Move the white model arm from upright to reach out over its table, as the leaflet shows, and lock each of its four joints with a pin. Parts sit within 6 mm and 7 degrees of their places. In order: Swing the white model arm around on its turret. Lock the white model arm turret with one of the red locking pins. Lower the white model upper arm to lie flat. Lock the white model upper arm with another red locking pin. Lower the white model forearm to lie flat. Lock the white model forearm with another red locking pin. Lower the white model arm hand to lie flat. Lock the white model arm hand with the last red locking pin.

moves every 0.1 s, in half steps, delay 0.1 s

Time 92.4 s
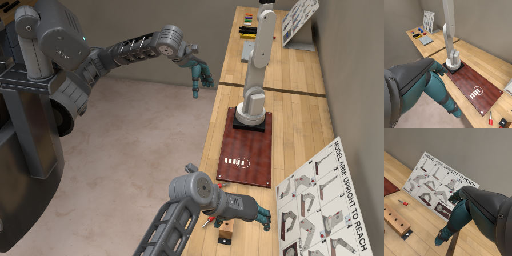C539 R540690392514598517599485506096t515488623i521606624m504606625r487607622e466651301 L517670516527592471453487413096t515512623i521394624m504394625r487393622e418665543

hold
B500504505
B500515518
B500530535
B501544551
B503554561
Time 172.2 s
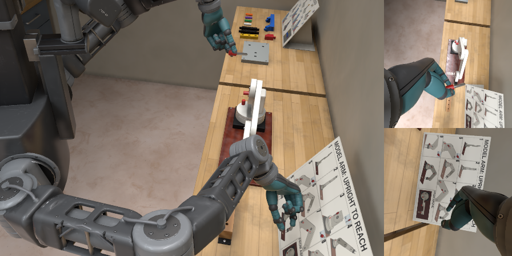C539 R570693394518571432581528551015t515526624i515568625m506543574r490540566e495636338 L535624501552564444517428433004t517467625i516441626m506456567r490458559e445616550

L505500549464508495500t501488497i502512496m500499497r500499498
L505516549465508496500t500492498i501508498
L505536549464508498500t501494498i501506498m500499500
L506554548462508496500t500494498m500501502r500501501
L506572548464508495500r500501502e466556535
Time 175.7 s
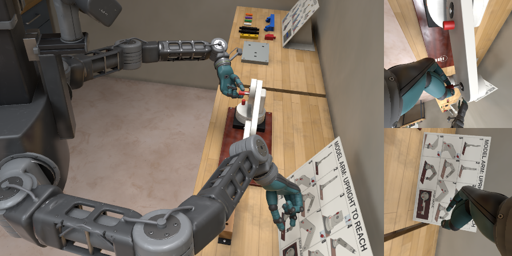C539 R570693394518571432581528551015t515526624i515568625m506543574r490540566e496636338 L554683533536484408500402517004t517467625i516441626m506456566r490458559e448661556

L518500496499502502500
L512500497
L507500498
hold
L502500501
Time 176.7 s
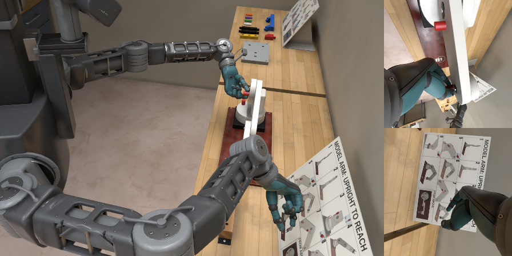C539 R570693394518571432581528551015t515526624i515568625m506543574r490540566e496636338 L557683533536485408501401517004t517467625i516440626m506456566r490458559e454660551

Lt500503500i499497500
Lt500505500i499495500
L496500502t499508499i499491499m500501503r500501503
L476500505t499505499i500493499m500501505r500501505e467496527
L456500509t499502500i500496500m500500505r500501505e440496545
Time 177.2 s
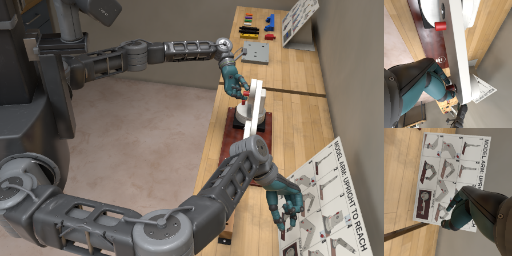C539 R570693394518571432581528551015t515526624i515568625m506543574r490540566e495636338 L556683533536486408501401516014t516474624i515434626m507457568r490459561e453660551

L445496506495498506500t499511500i500488500m500500505r500501504e436496547
L448492498489498514500t499522500i500478500m500500502
L468488489483498522500m500500502
L486486482479498527500t500513500
L495486476478496529500i500497500
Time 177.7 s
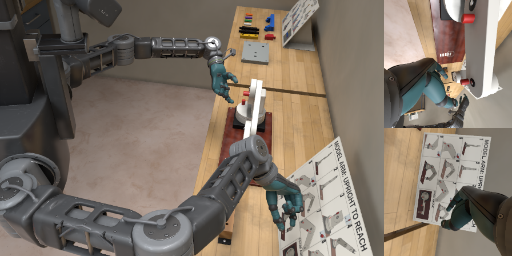C539 R570693394518571432581528551015t515526624i515568625m506543574r490540566e495636338 L545681533540482410512404525046t515494624i515411626m507457573r490460566e440659561

L497486478477496530500
L496488479477496530500
L497490478478496529500
L495492476478496529500
L495492476477496530500
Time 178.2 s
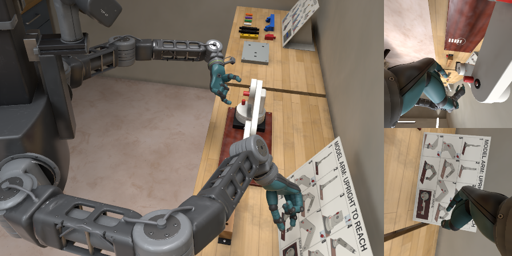C539 R570693394518571432581528551015t515526624i515568625m506543574r490540566e495636338 L545678527549476416536418544049t515497624i515410626m507457574r490460566e441660560

L494494478477496530500
L496496479478496529500
L496498479478496529500
L495500476477496530500
L495502476477496530500
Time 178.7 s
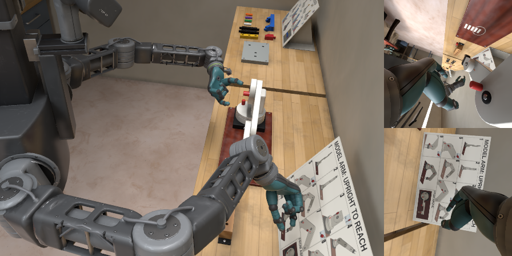C539 R570693394518571432581528551015t515526624i515568625m506543574r490540566e495636338 L544677521559474424554442561049t515497624i515410626m507457574r490460566e440662560

L494504478478496529500
L494506478478496529500
L496508479479496531500
L496506479477496530500e492504504
L496510479478494529500
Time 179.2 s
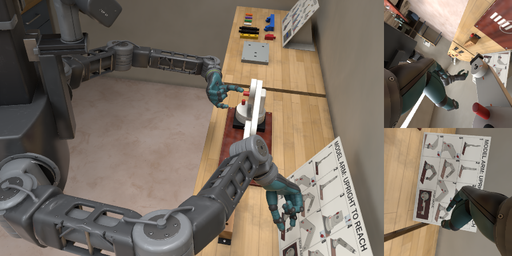C539 R570693394518571432581528551015t515526624i515568625m506543574r490540566e495636338 L543678515569478431563473573049t515497624i515410626m507457574r490460566e438665561

L495510476478496529500
L495514476478496529500
L495514476478496529500
L494516478477496530500
L496516479477496530500
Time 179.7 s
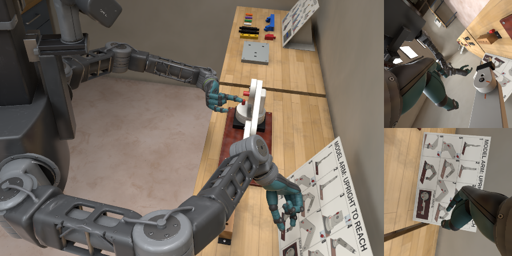C539 R570693394518571432581528551015t515526624i515568625m506543574r490540566e495636338 L542681509577484438563506577049t515497624i515410626m507457574r490460566e435667562

L497520478478496529500
L497520478478496529500
L495522476479494531500
L496524479479494531500
L496526479478496529500
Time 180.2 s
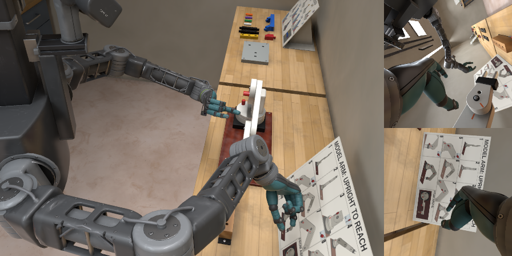C539 R570693394518571432581528551015t515526624i515568625m506543574r490540566e495636338 L541687503583495444553539575049t515497624i515410626m507457574r490460566e432671562

L497528478478496529500
L495530476478496529500e494510498
L496532479478496529500
L497532478477496530500
L497536478477496530500
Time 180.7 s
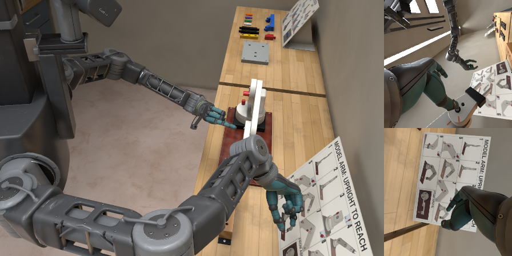C539 R570693394518571432581528551015t515526624i515568625m506543574r490540566e495636338 L541696498585507447536566566049t515497624i515410626m507457574r490460566e430675562

L497536478480496530500
L499538479480496530500
L501536478480496530500
L517528481484496521500
L534516485492498511500
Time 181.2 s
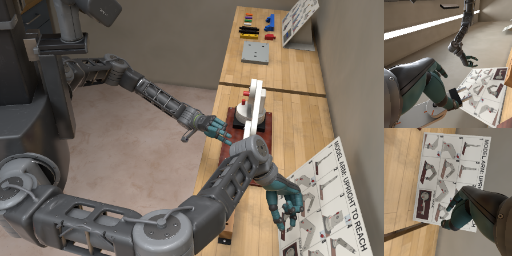C539 R570693394518571432581528551015t515526624i515568625m506543574r490540566e496636338 L541706492583520448513585552049t515497624i515410626m507457574r490460566e430680560

L529506492496500505500
L512502497
hold
L500500500
hold
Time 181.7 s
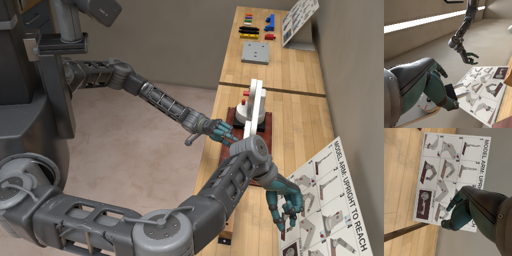C539 R570693394518571432581528551015t515526624i515568625m506543574r490540566e496636338 L545708490582521447510586550049t515497624i515410626m507457574r490460566e434683557

hold
L516502499
L530504497t500495500i500504500
L536504495
L534502495
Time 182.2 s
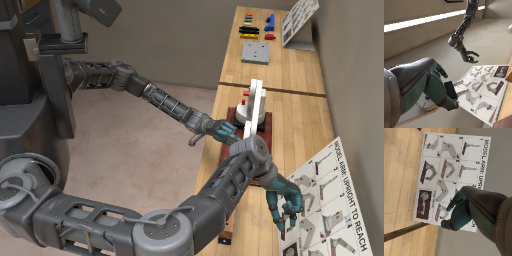C539 R570693394518571432581528551015t515526624i515568625m506543574r490540566e496636338 L550708490582521447510586550046t515495625i515412626m507457574r490460566e436683555

L521500496t500496500i500504500
Lt500496500i500504500
Li500504500
Lt500496500i500504500
Li500504500
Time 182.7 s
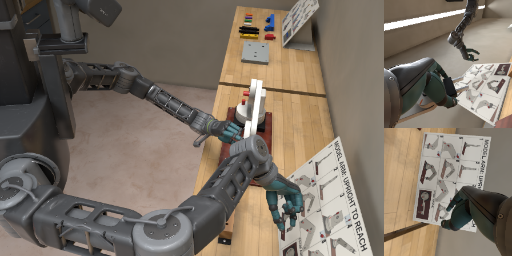C539 R570693394518571432581528551015t515526624i515568625m506543574r490540566e496636338 L553708489582521447510586550036t515489624i515418626m507457574r490460566e440684552

Lt500497500i500504500
Lt500497500i500500499
Lt500496500i500499500
Li500505500
Lt501485498i501519498m500500498r500500498
L500500500t502473494i503529494m500500497r500500497
Lt503469492i504531492m500500497
Lt503467491i504533491m500500497r500500497
Lm500500497r500500497
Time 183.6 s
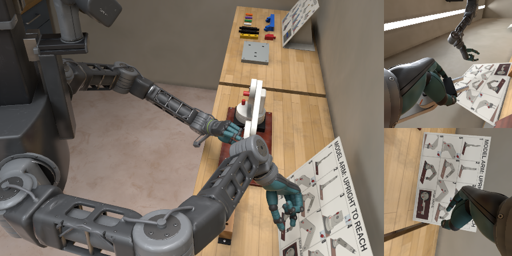C539 R570693394518571432581528551015t515526624i515568625m506543574r490540566e495636338 L553708489582521447510586550030t515484624i515421626m507457571r490460563e440684552

L500502500503500500500m500500497
L500504503514500498500m500500497r500500497e501482508
L501510508528500496500
L503512510535500494500t502468491m500500497r500499497
L503512512538498494500
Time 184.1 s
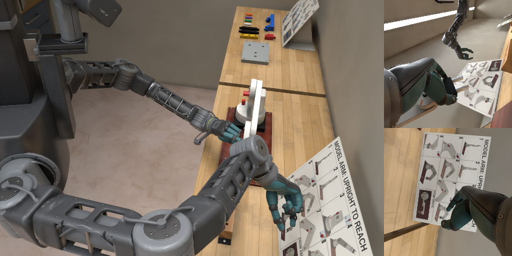C539 R570693394518571432581528551015t515526624i515568625m506543574r490540566e495636338 L554710490583526451512578561030t516484624i514421625m507457567r490460559e440681554

L503512512538498494500
L503510512538500494500t501468491m500499498r500499499
L503508515538500494500
L503508515539500495500
L503506515539500495500t500468491m500499499r500499499
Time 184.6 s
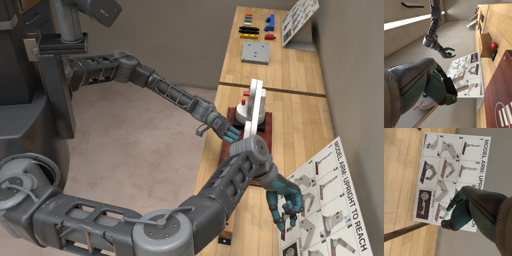C539 R570693394518571432581528551015t515526624i515568625m506543574r490540566e495636338 L554713494585535462516552584030t516484624i514421625m507456563r490458557e440674557

L505506516538500494500
L504504518538498494500
L504502518538498494500
L504502518538500494500
L504500518538500494500
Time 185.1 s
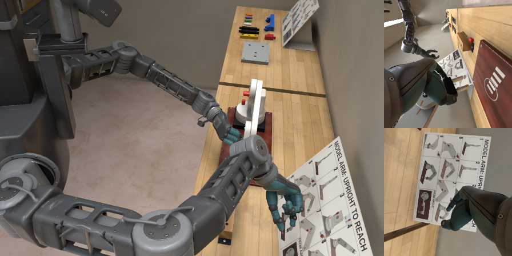C539 R570693394518571432581528551015t515526624i515568625m506543574r490540566e495636338 L555715499588541476518519597031t516484625i514421625m507455563r490457556e440666559

L505498516536498495500
L505498514531498496500
L503496510520500497500
L500496503508500499500t499468491
L500498500
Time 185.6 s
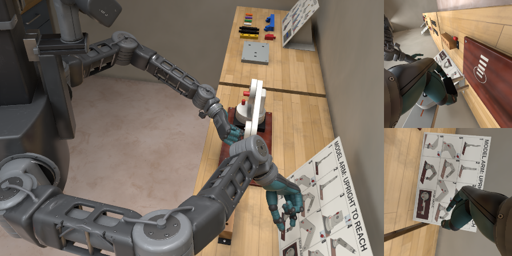C539 R570693394518571432581528551015t515526624i515568625m506543574r490540566e495636338 L556715502590542487518493598031t516484625i514421625m507455563r490457556e441657560

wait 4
L500496500
Lt498468491
hold
L500496503
hold
hold
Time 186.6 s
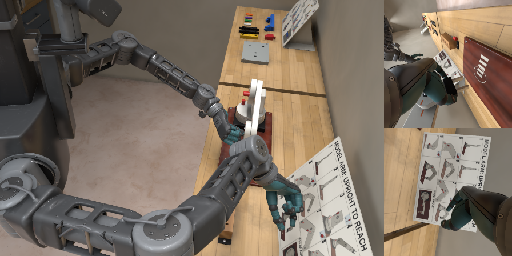C539 R570693394518571432581528551015t515526624i515568625m506543574r490540566e495636338 L556715502590542487518493598031t516484624i514421625m507455563r490457556e442657560

hold
L500496497492500501500
L500494493486500502500
L499494494489498502500
L501496496494500501500
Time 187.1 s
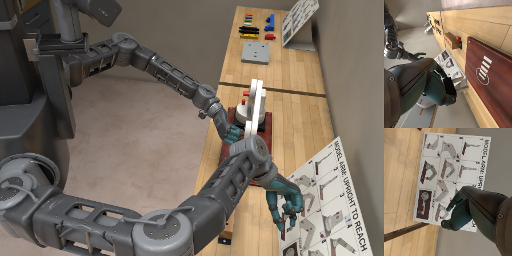C539 R570693394518571432581528551015t515526624i515568625m506543574r490540566e496636338 L556715502589542485517499598031t514484624i515421625m507455563r490457556e441658560

L501498498497500500500
hold
L500500500
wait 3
L500498500500500497500t500484497i502518497
Lt501500500i500501500
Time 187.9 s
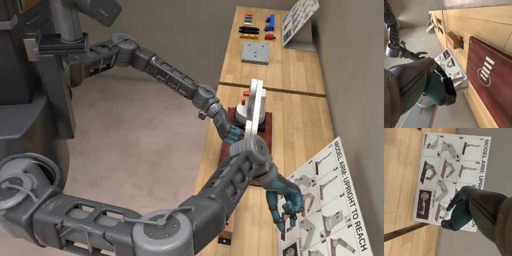C539 R570693394518571432581528551015t515526624i515568625m506543574r490540566e495636338 L556714501589542484517501599031t513484624i515421625m507455563r490457556e441659560

L499498502500502497500t500502500i500498500
Lt500503500i500496500
Lt500511500i500490500m500501503r500501502
L494502501t500513500i500487500m500501506r500501505
L475502503t501508500i500493500r500501505e477492513
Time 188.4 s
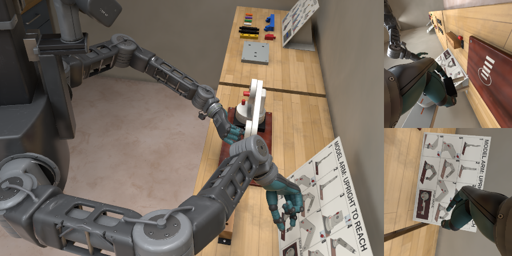C539 R570693394518571432581528551015t515526624i515568625m506543574r490540566e495636338 L556714502590540484517501598038t513489624i515416626m507455563r490458556e440660561

L450502507499498502500t501492500i500506500m500501509r500502508e460490522
L441502505495494506500t501488500i500510500e453490525
L444502498492490511500t501488500i500510500
L464502485485484516500t500490500i500510500r500500502
L485502476481480521500t500491500i500511500
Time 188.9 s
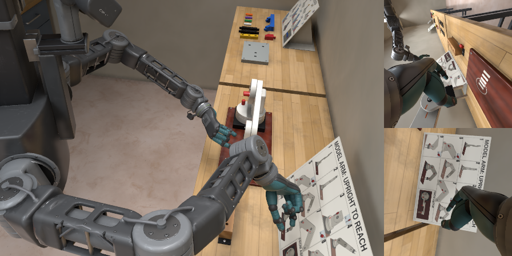C539 R570693394518571432581528551015t515526624i515568625m506543574r490540566e495636338 L545714502589544486513505599035t515486625i515417626m507457574r490460565e431658566

L496504472482478524500t500491500i500513500
L498504473482478524500t500492500i500507500
L497504475482478524500t500497500i500506500
L497504475482478524500t500500499i500504499
L499504474480478523500t501495498i501509498m500500499r500500499
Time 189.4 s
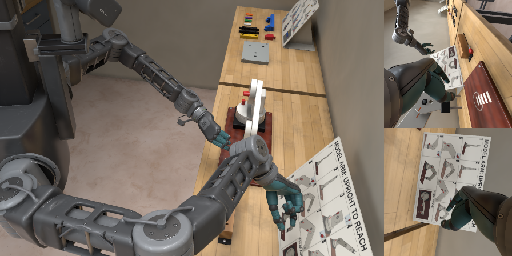C539 R570693394518571432581528551015t515526624i515568625m506543574r490540566e495636338 L542716496580560494490522597016t515475625i515431626m507457574r490460566e432656565

L499504474480478523500t500498500i500501500m499500500r500499500
L497504475482478524500i500498500r500499500
L497502475482478524500r500500501
L498504476482478524500
L498504476480478523500
